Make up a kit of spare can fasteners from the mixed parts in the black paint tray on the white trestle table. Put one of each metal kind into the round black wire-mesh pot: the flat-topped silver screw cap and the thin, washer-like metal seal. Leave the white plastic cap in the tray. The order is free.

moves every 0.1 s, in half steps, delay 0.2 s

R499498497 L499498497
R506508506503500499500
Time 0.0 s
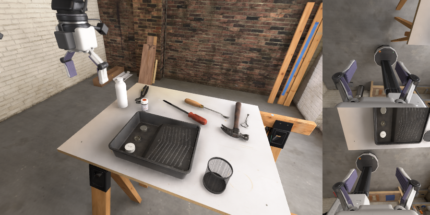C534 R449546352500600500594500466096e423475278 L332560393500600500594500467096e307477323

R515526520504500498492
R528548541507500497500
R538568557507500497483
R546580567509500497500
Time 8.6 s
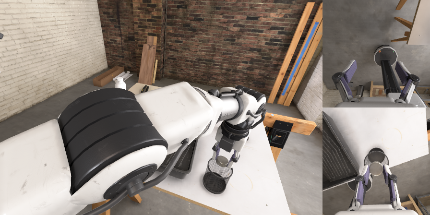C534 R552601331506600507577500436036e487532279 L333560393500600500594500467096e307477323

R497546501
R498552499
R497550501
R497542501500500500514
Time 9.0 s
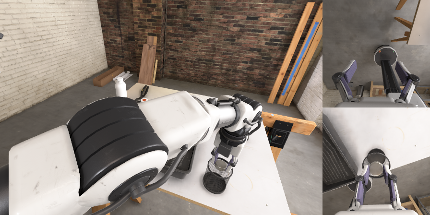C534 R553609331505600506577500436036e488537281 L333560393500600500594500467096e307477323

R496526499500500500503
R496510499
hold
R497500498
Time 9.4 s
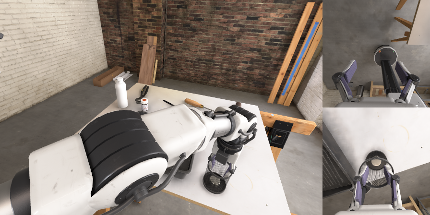C534 R553615331505600506577500436038e488542283 L333560393500600500594500467096e307477323

hold
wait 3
R495496497500500500493
hold
hold
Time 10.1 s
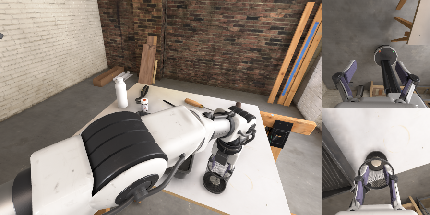C534 R553616332505600506577500436039e488542283 L333560393500600500594500467096e307477323

hold
R493484496
R492460494
R487430494
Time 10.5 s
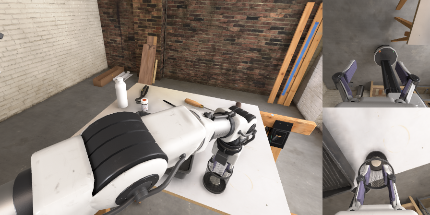C534 R553616332505600506577500436032e488541283 L333560393500600500594500467096e307477323

R481406497501500498504
R459412511500500500500
R429440537
R408476558496500502509
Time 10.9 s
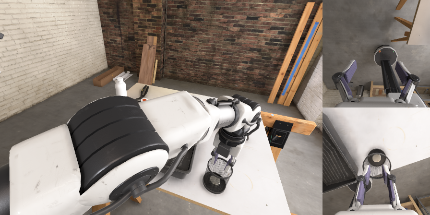C534 R551602331506600507577500436036e486529279 L333560393500600500594500467096e307477323

R398496569496500502500
R398508569496500502500
R399508567498500503500
R398508566
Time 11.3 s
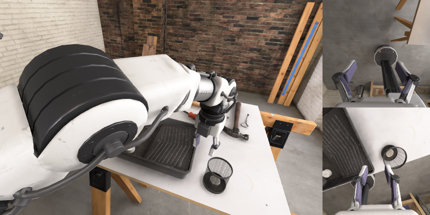C534 R534598343505600505577499436045e478520285 L333560393500600500594500467096e307477323

R396506565499500504500
R394506568
R395508569498500503500
R395508569498500503500
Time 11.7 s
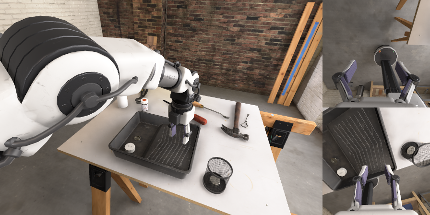C534 R514599357504600503577499436045e468516295 L333560393500600500594500467096e307477323

R395510569
R395514569499500504500
R398518566499500504500
R408538558498500503500
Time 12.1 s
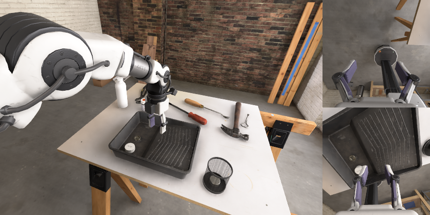C534 R494601371503600501577499436045e455518306 L333560393500600500594500467096e307477323

R423564549
R447578532499500504500
R472572517
R489548505
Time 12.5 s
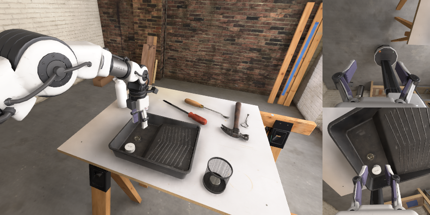C534 R477610382502600499577498436045e446527316 L332560393500600500594500467096e307477323

R497522498
hold
hold
hold
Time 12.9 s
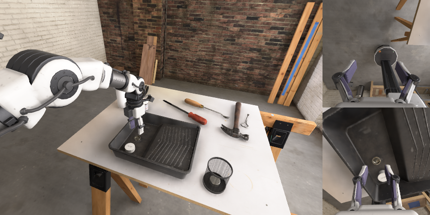C534 R475619384500600499577500436045e446531317 L333560393500600500594500467096e307477323

L498500499
hold
R501500498
hold
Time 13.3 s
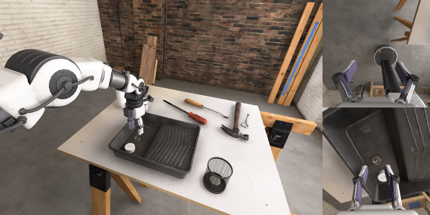C534 R475619384500600499577500436045e446531317 L332560393500600500594500467096e307477323

hold
R499498497
hold
hold
R498520496
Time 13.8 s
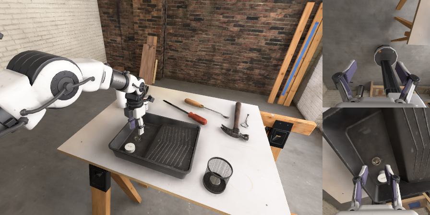C534 R475619384500600500577500436045e446532317 L332560393500600500594500467096e307477323

R501540496
R501552496
R499546497
R497534498
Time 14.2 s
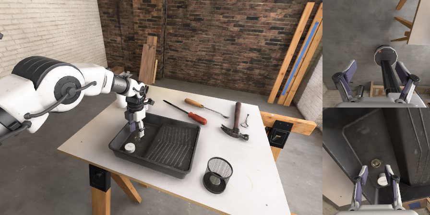C534 R475626384500600499577500436045e447536318 L332560393500600500594500467096e307477323

R497520498
R498510496
R498504496501500498478
hold
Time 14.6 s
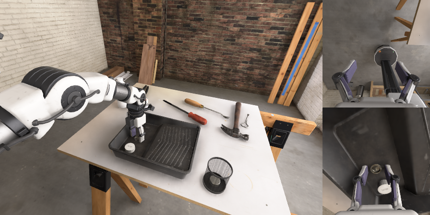C534 R475631384500600499577500436045e447540319 L332560393500600500594500467096e307477323

R498498499
hold
hold
R499498497500500500492
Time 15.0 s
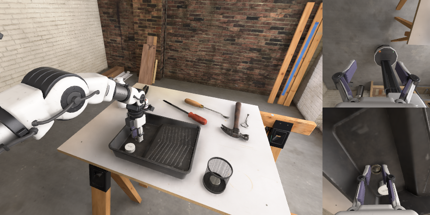C534 R475632384500600500577500436029e447540319 L332560393500600500594500467096e307477323

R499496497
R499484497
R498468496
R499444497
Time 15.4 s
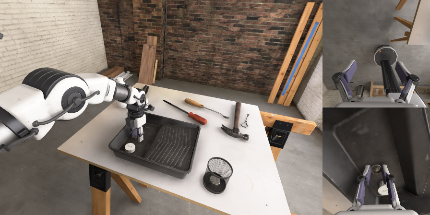C534 R475631384500600500577500436029e447540319 L332560393500600500594500467096e307477323

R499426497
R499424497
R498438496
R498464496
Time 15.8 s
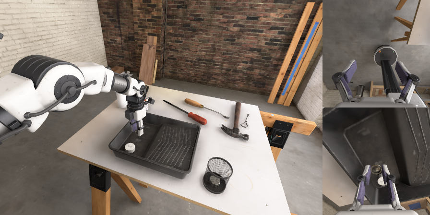C534 R476618384500600500577500436030e446531317 L332560393500600500594500467096e307477323

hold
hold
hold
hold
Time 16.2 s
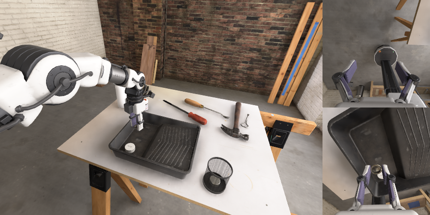C534 R476614384500600500577500436030e446529317 L332560393500600500594500467096e307477323

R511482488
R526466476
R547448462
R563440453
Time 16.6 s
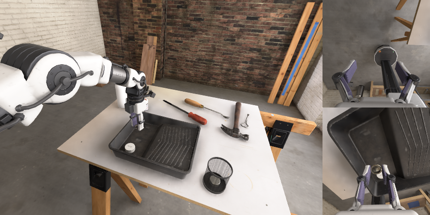C534 R478611383500600500577500436029e447527315 L332560393500600500594500467096e307477323

R574442444500500500500
R580452438501500498500
R585466434502500497500
R586478433502500497500
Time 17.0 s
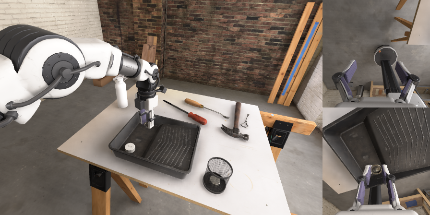C534 R492601373500600501577501436029e456519306 L332560393500600500594500467096e307477323

R588488434503500495500
R588494434
R588498434502500494500
R591498433503500495500
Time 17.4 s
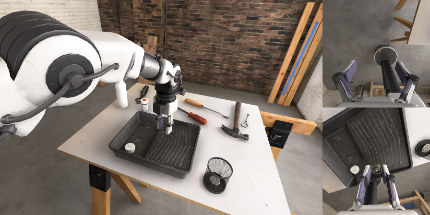C534 R510598360502600504577501436029e467516296 L332560393500600500594500467096e307477323

R591496433503500495500
R591498433503500495500
R588500434503500495500
R586502433502500494500
